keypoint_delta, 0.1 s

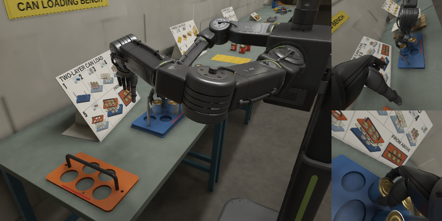R -41 522 1004, 0 100 0, -77 0 64, 47, tips 12 9 105, 21 69 105, 5 70 105, -8 36 47, -18 35 43. L -116 346 744, 0 100 0, 20 0 -98, 81, tips 13 10 103, 18 -89 104, 3 -90 105, -11 -90 102, -24 -88 86. Base. Camera 587, 0 49 87, 100 1 0

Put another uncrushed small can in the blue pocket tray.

R500502500498499502505499497t500499500i500501500m500501500r500500500l500500500 L500500500500500500500500500 B500500500
